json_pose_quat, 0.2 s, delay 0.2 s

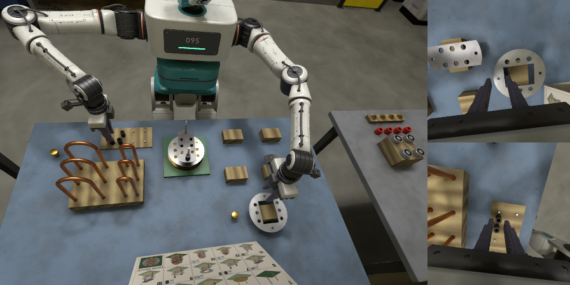R 361 -323 71, 0 1 -100, -100 -4 0, 27. L 638 279 82, 0 0 -100, 100 4 0, 37. Base. Camera 898 -77 872, -52 18 -84, 11 98 15
{"right": {"position": [0.361, -0.323, 0.071], "rotation": [0.002, -0.719, 0.695, 0.003], "gripper": 0.027}, "left": {"position": [0.638, 0.279, 0.082], "rotation": [0.001, -0.692, -0.722, 0.000], "gripper": 0.037}, "base": [0.000, 0.000, 0.000]}

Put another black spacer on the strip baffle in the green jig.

{"right": {"position": [0.361, -0.324, 0.062], "rotation": [-0.001, -0.718, 0.696, 0.001]}}
